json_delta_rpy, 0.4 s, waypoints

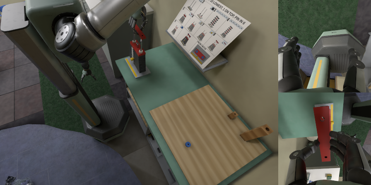R 438 34 1173, -1 1 -100, -100 -1 1, 24, tips 0 -22 144, 23 20 146, 0 20 146, -23 20 146. L -21 364 470, -17 -12 -98, 96 -25 -13, 126, tips 0 76 145, 23 -74 147, 0 -74 147, -23 -74 147. Base. Camera 103 -677 1701, 23 46 -86, 91 -42 2

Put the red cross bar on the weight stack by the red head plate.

{"right": {"position": {"x": -6.6, "y": 0.8, "z": -14.5}, "rotation": {"roll": -0.2, "pitch": -0.5, "yaw": -0.7}, "grip": 0.08, "thumb": {"thumb_x": 0.0, "thumb_y": 20.5, "thumb_z": -8.1}, "index": {"index_x": 0.0, "index_y": -12.4, "index_z": -4.0}, "middle": {"middle_x": 0.0, "middle_y": -10.4, "middle_z": -3.2}, "ring": {"ring_x": 0.0, "ring_y": -12.6, "ring_z": -4.7}}, "left": {"position": {"x": -0.2, "y": 0.2, "z": 0.0}, "rotation": {"roll": -0.5, "pitch": -0.1, "yaw": -0.4}}, "base": {"forward": 0.0, "left": 0.1, "turn_left": 0.0}}
